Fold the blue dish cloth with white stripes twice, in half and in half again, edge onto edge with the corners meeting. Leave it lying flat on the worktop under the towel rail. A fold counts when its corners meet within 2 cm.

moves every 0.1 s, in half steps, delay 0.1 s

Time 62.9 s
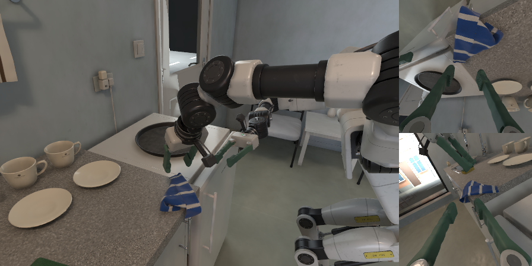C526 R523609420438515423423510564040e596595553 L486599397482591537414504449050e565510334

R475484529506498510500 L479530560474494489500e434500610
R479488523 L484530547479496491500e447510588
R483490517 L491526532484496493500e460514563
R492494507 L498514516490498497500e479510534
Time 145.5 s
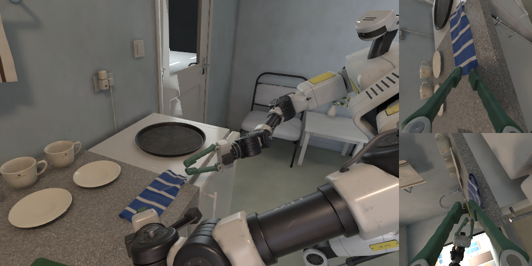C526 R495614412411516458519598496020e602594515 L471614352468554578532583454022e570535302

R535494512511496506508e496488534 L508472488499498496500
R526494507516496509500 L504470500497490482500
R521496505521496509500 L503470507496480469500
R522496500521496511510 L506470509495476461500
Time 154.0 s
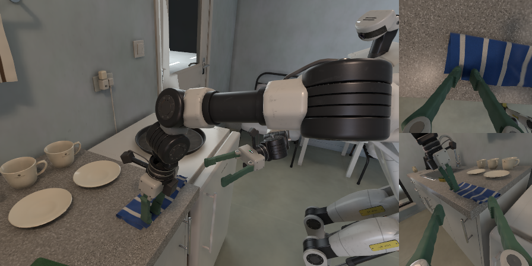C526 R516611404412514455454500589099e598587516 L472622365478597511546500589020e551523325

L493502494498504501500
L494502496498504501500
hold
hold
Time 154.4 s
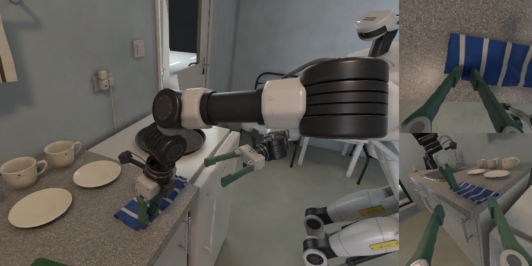C526 R516611404412514455454500589099e598587516 L470623364478597511549501587020e551523326

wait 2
Re510518498
Re516532498
R500500500500500500461e516532498
R489500494500498500500e510520494
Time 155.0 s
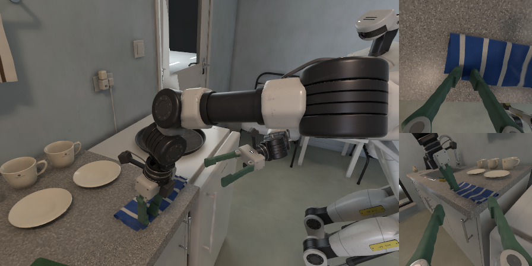C526 R516612403412515455454500589099e601592515 L470623364478597511549501587020e551523326

R469502482501494497500
R451506470504490494500
R440508462507486491500
R442514463508484488500
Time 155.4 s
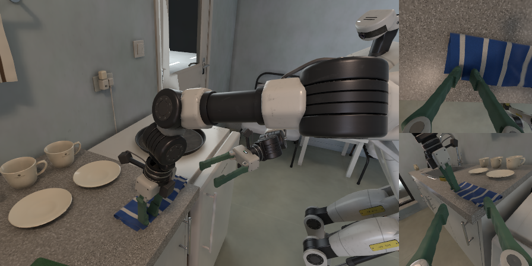C526 R508612399415518450449499586067e600590510 L470623364478597511549501587020e551523326

R452520472507482486500e492482464
R469522480506484489500e498492473
R485520489505488491500e500498483
R496512495504494494500e500500494
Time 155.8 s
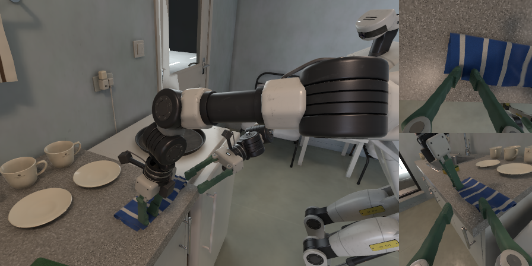C526 R499617393423527442440500580060e599588503 L470623364478597511549501587020e551523326

Re499500498
R498500501
hold
hold
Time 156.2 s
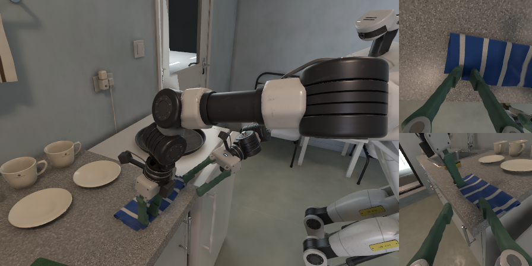C526 R499617393425529441438500579060e599588503 L470623364478597511549501587020e551523326

R498504501
R496510500
R497512499
R499510498
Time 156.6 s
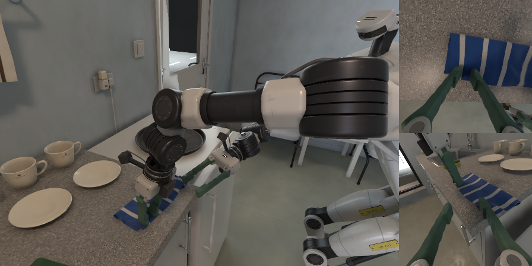C526 R498619393425530441438500579060e599588502 L470623364478597511549501587020e551523326

R499508498
R500506500
R500504500
hold
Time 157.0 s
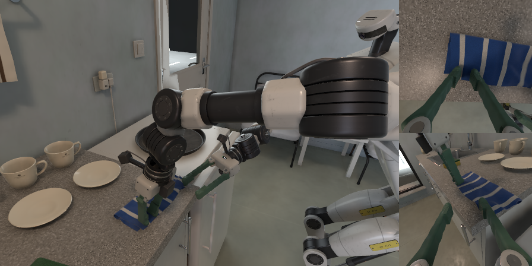C526 R498620392425529441438500579060e600589502 L471623364478597511549501587020e551523326

hold
R500504500
hold
L497500497500502500500
L494500496
L492500497498504501500
L491500495498506501500
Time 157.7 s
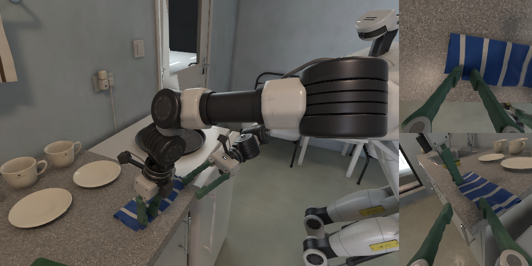C526 R498620392425529441438499579060e600589502 L470622364478597511551502586021e550523326

L491500495
L494502496500502500500
L497502497
L497500499498502501500
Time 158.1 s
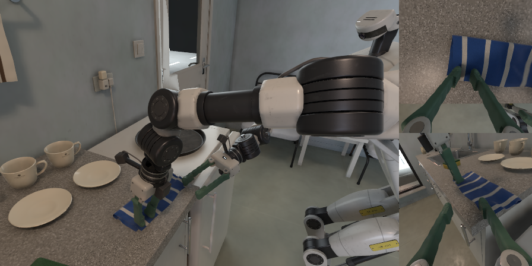C526 R498620392425529441438499579060e600589502 L468622363478597511553502585021e550523327

hold
L500500500500500500500
hold
R500498500
R500492500
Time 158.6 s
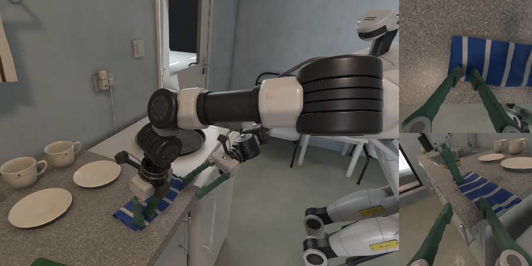C526 R498620392425529441438499579060e600589502 L468622363478597511553502585020e550522327

R506486504
R512484508
R514486514
R514490514
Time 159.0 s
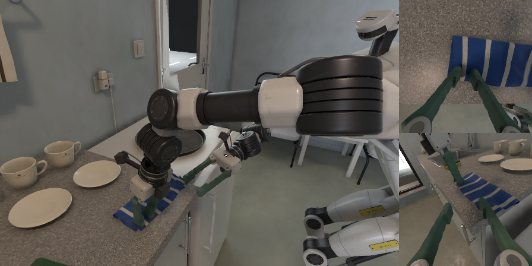C526 R500617394425530441439500579060e599589506 L468622363478597511553502585020e550522327

R510496509 L500502500
hold
hold
hold
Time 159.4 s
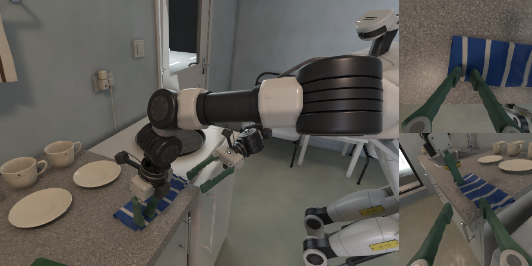C526 R502616395425530441438500579060e599589508 L468622363478597511553502585020e550522327

hold
R495508493
R490514487
R492514486
R493514492
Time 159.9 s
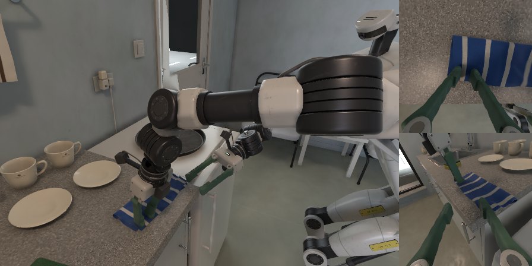C526 R500618393425530441438500579060e599589505 L468622363478597511553502585020e550522327

R497512497
R499510498
hold
hold
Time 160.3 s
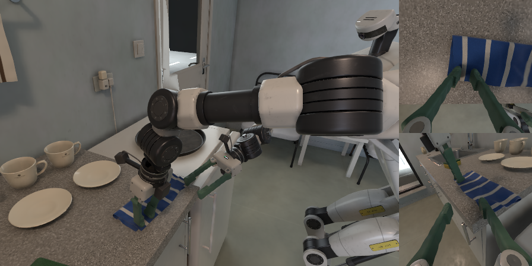C526 R500620393425529441438500579060e600590503 L468622363478597511553502585020e550522327

hold
L497502499
L497502497500502500500
L495502493
L493502492
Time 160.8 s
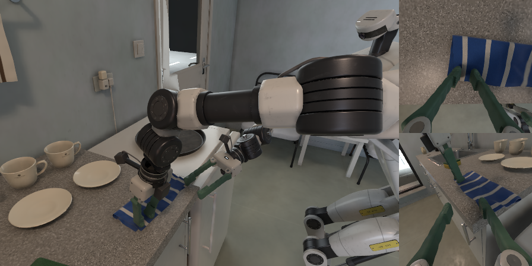C526 R500620393424529441438499579060e600589503 L468622363478597511554502584020e550523327

L493502494498502501500
L493502494
hold
hold
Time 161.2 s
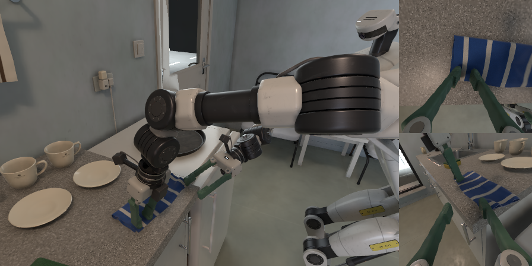C526 R500620393424529441438499579060e600589503 L467622361478597511555503584020e549523328

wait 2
R501498502
R503490501500500500500
R511486506495504504500
R529482512493510509525
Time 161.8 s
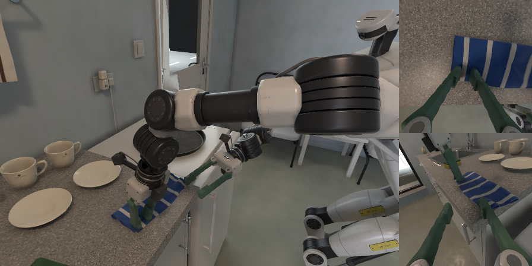C526 R500618393424528442439499579060e600590505 L467622361478597511555503584020e549522328

R552478527491518514500
R570474541488522518540
R571480543490520517540
R558484537493516514534
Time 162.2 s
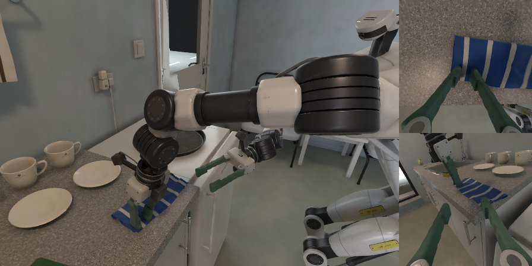C526 R515613401414514452451499587090e604597513 L467622361478597511555503584020e549523328

R532492522
hold
R498500501
hold
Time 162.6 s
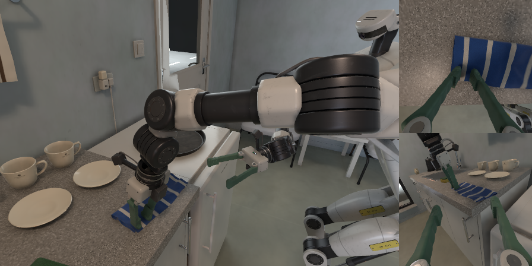C526 R519612404412511454454499589110e605598515 L467622361478597511555503584020e549522328

R500500500498500501500 L500498500
L501478504499500498500
L503454512498500494515
R500500500 L507436534495498487500
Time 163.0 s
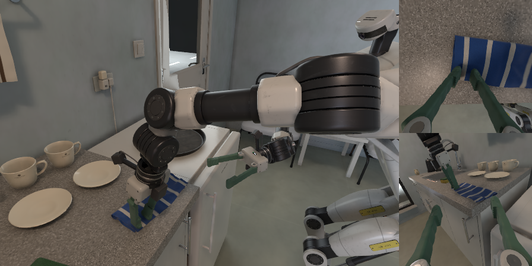C526 R519612404412511454454500589110e605599515 L467618362480597510555502584020e549520329

L514432557491496482530
L518442577489496478500
L518456583489496478516
L514472574491498482500
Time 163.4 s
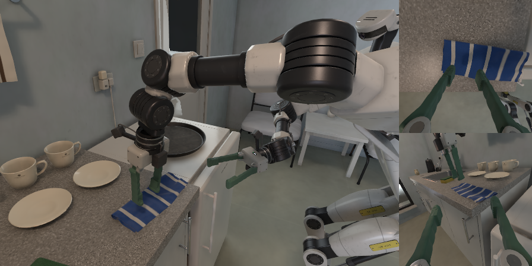C526 R519612404412510454454500589110e605599515 L470605377494600503552501585055e543511350

L512484553494498485500
L508494527
L503498507499500498500
hold
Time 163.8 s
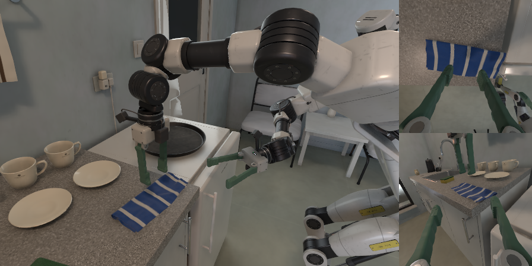C526 R519612404412510454454500589110e605599515 L472603385500600500551500586056e541510361

hold
hold
L498502501
L498510501500500500479
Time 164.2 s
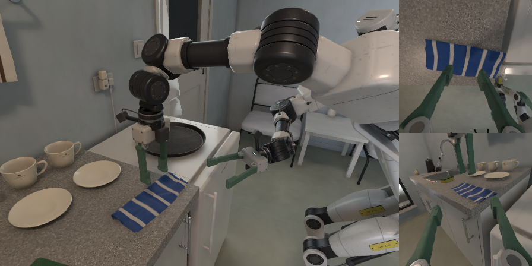C526 R519612404412510454454500589110e605599515 L472603385500600500552500586056e541510361

L497526499e494518496
L497546499e489532494
L496562501
L496562501
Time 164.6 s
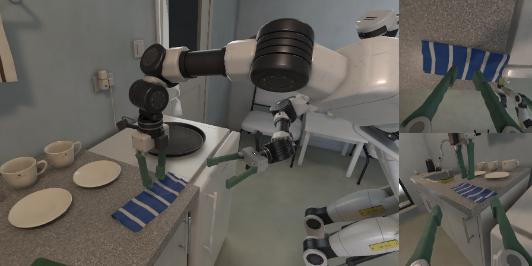C526 R519612404412511454454500589110e605599515 L471614385501600500552500586035e538516360

L498550501
L500536500
L501526502
L500520500
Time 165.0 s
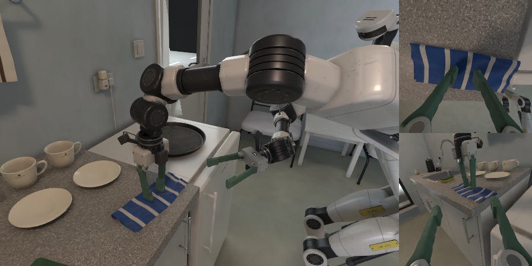C526 R519612404412510454454500589110e605599515 L471622385501600500552500586035e537521360

L498516501
L498510501
L500504500
hold
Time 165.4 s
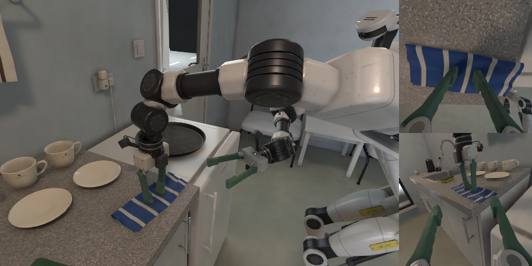C526 R519612404412510454454500589110e605599515 L471623385500600500552500586034e537522360

hold
L499506498500498500490
L499506496500498500490
L499506496499500498490
L499506496499500498490
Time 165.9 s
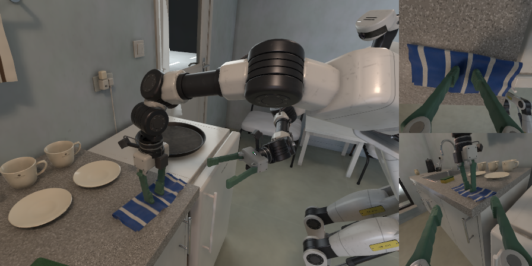C526 R519612404412510454454500589110e605599515 L471623385500600500551500586023e537522360

L499506498500500500500
hold
L501504497
hold
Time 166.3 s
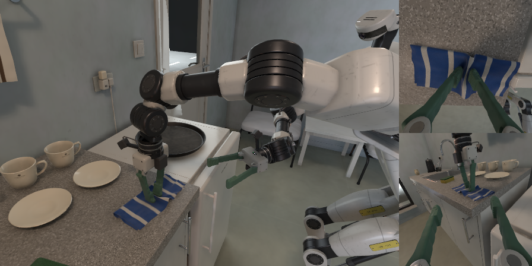C526 R519612404412510454454500589110e605599515 L471623384500600500551500586015e537522360

L502504499500500500493
L502504499500500500493
L501504502
L501504504499500498495
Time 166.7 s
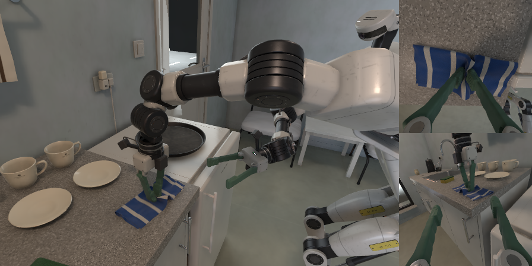C526 R519612404412510454454500589110e605599515 L471623384500600500551500586006e537522359

hold
hold
L502502499
hold
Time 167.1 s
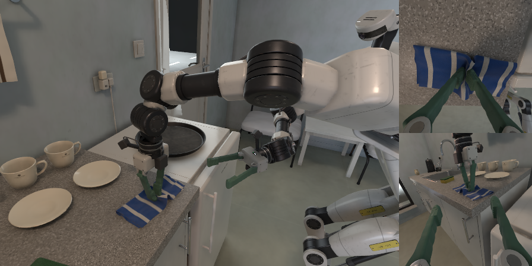C526 R519612404412510454454500589110e605599515 L471624385500600500551500586003e537522360

hold
L499488498
L499472498
L501456502501500502500
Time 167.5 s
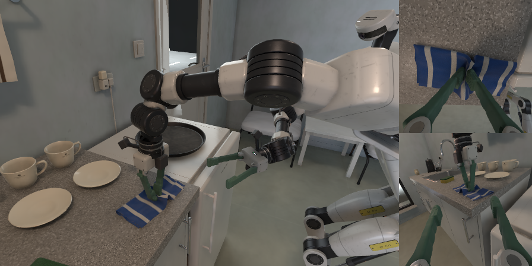C526 R519612404412510454454500589110e605599515 L471622385501600500551500586003e537521360

L502450506
L503468503
hold
hold
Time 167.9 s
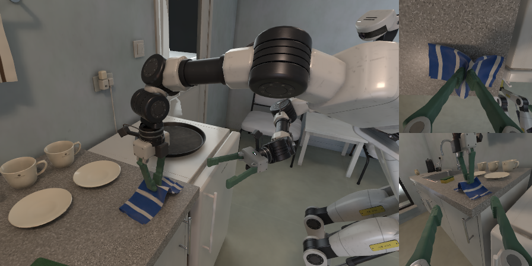C526 R519612404412510454454500589110e605599515 L472614385500600500551500586003e538517359

hold
hold
L501498502
hold
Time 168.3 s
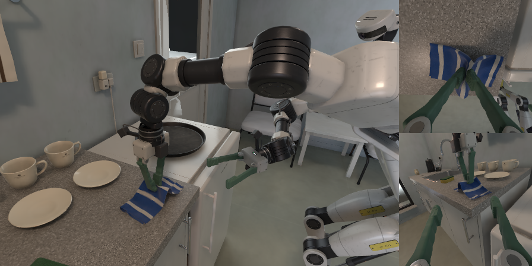C526 R519612404412510454454500589110e605599515 L472614385500600500551500586003e538517359

hold
hold
hold
hold
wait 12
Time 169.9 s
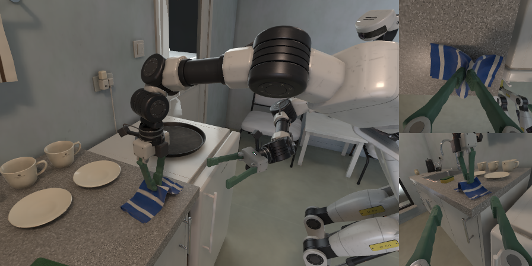C526 R519612404412510454454500589110e605599515 L472614385500600500551500586003e538517360

hold
hold
hold
hold
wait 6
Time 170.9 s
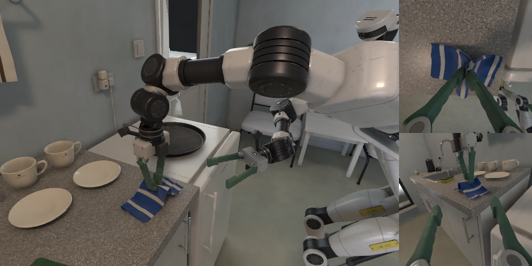C526 R519612404412510454454500589110e605599515 L472614385500600500551500586003e538517360

hold
hold
hold
hold
hold
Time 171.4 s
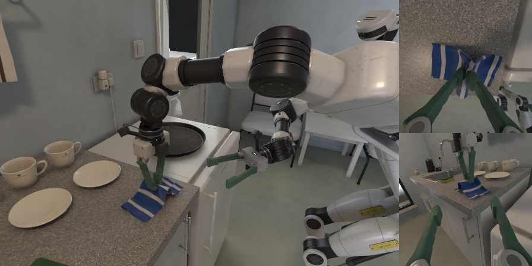C526 R519612404412510454454500589110e605599515 L472614385500600500551500586003e538517360

hold
hold
hold
hold
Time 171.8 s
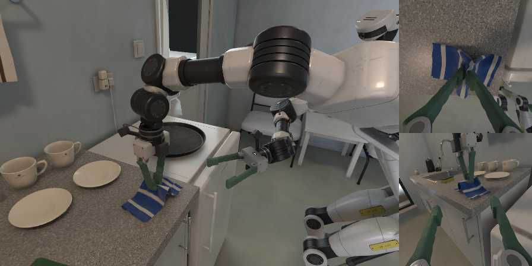C526 R519612404412510454454500589110e605599515 L472614385500600500551500586003e538517360

hold
hold
L506470509
L512438519
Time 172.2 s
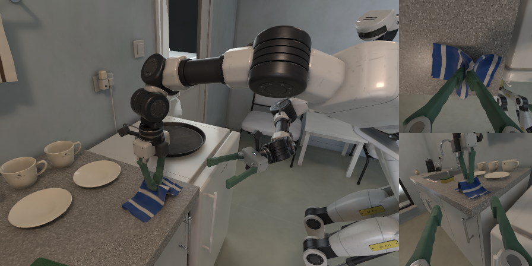C526 R519612404412510454454500589110e605599515 L472613385500600500551500586003e539515359

L520424533
L526428544500500500500
L527444547
L525462542
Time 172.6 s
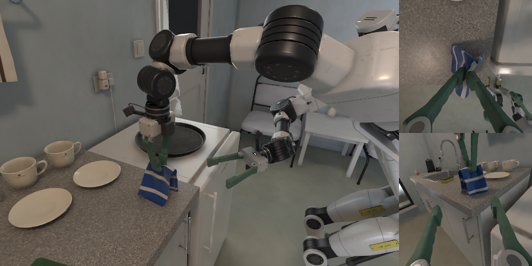C526 R519612404412510454454500589110e605599515 L476597393498600500551500586003e542506361

L518478529502500499500
L511488517
L505496507
hold
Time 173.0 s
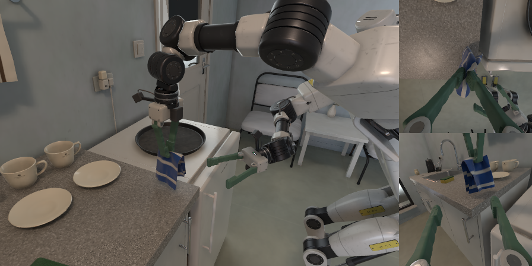C526 R519612404412510454454500589110e605599515 L480593399499600501551500586003e543504362

hold
hold
hold
L500500500
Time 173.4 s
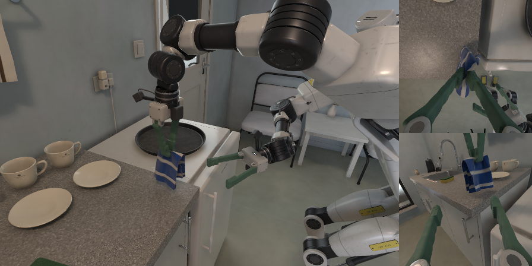C526 R519612404412510454454500589110e605599515 L480593399499600501551500586003e543504362

hold
hold
hold
hold
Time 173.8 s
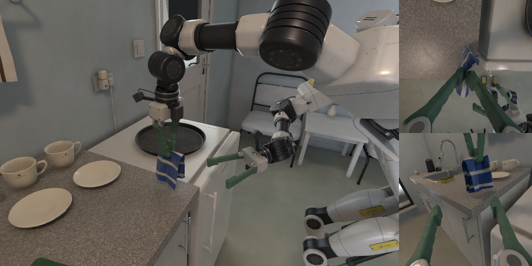C526 R519612404412510454454500589110e605599515 L480593399499600501551500586003e543504362

hold
hold
hold
hold
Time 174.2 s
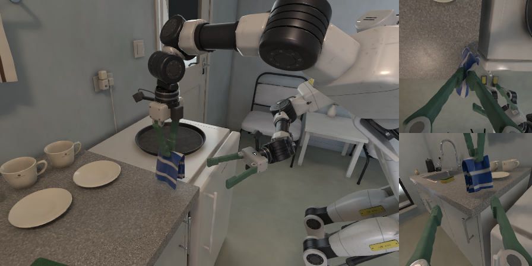C526 R519612404412510454454500589110e605599515 L480593399499600501551500586003e543504362

hold
hold
hold
hold
